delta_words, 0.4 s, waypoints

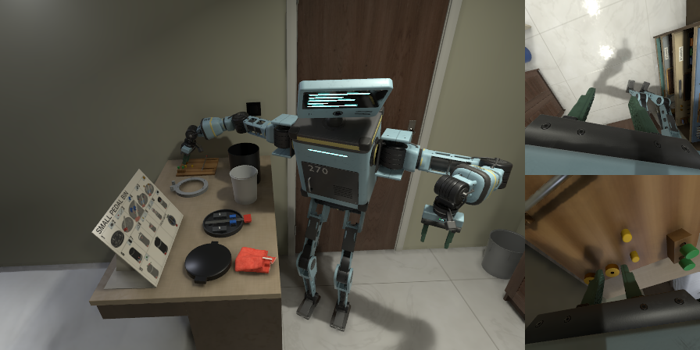R -516 851 1703, -36 93 9, -24 0 -97, 31. L 547 732 788, -1 100 0, -87 -1 50, 60. Base. Camera 1773, -2 50 87, 100 5 0

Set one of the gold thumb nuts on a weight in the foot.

R down 4 tipaway 0 L right 0 B500500500
